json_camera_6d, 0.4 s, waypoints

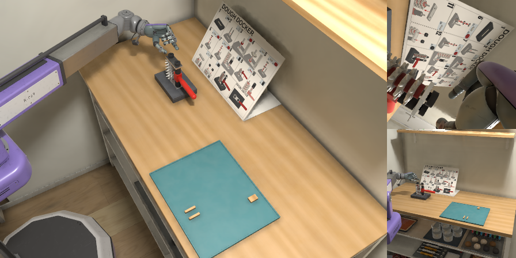R -92 -319 1531, 43 79 -43, 90 -34 27, 18, tips 15 22 122, 15 73 123, 6 36 87, -9 31 78, -18 32 70. Base. Camera 1172, 0 -63 -78
{"arm": {"position": [-0.092, -0.319, 1.531], "rotation": [-0.069, 0.504, 0.861, 0.898, -0.345, 0.274], "gripper": 0.018, "thumb": [0.015, 0.022, 0.122], "index": [0.015, 0.073, 0.123], "middle": [0.006, 0.036, 0.087], "ring": [-0.009, 0.031, 0.078], "little": [-0.018, 0.032, 0.070]}, "base": [0.000, 0.000, 0.000]}

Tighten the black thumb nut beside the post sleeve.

{"arm": {"position": [-0.091, -0.322, 1.518], "rotation": [-0.106, 0.514, 0.851, 0.726, -0.545, 0.420], "gripper": 0.017, "thumb": [0.015, 0.022, 0.122], "index": [0.015, 0.073, 0.124], "middle": [0.006, 0.037, 0.087], "ring": [-0.008, 0.031, 0.077], "little": [-0.018, 0.033, 0.071]}, "base": [0.000, 0.000, 0.000]}
